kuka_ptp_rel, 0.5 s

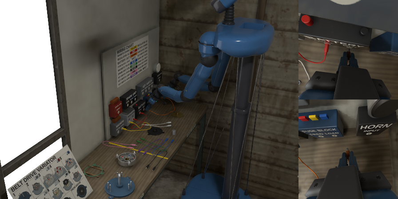R joints 8 4 94 9 -70 -17, 569 -254 90, 49 7 -87, 14 -99 0, 10. L joints -30 23 63 -17 -61 35, 618 -30 61, 50 0 -87, 1 -100 0, 10. Torso joints 788. Base. Camera -474 2189 1256, 40 -82 -41, -90 -44 1

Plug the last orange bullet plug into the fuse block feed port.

R: GRIP(0.5)
L: PTP_REL {A1 0.14, A2 0.56, A3 -0.98, A4 0.00, A5 0.45, A6 -0.01}
L: GRIP(0.0)
